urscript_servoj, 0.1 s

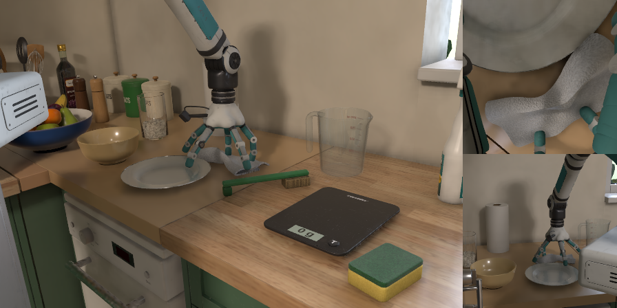R joints 39 60 80 0 43 5, 529 -376 21, -4 4 -100, 72 -69 -6, 156, tips 0 -118 127, 111 -36 130, 41 56 147, -41 57 147, -111 -36 129. Torso joints 863. Camera -507 -408 390, 95 1 -32, -1 -100 -5
servoj([0.6782, 1.0554, 1.3950, 0.0070, 0.7507, 0.0840])
rq_move(4)
set_thumb([0.000, -0.118, 0.127])
set_index([0.111, -0.036, 0.130])
set_middle([0.041, 0.056, 0.147])
set_ring([-0.041, 0.057, 0.147])
set_little([-0.111, -0.036, 0.129])
set_torso([0.863])

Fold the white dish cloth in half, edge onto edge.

servoj([0.6782, 1.0587, 1.3955, 0.0080, 0.7485, 0.0849])
rq_move(3)
set_thumb([0.000, -0.119, 0.127])
set_index([0.112, -0.036, 0.129])
set_middle([0.041, 0.057, 0.147])
set_little([-0.112, -0.036, 0.129])
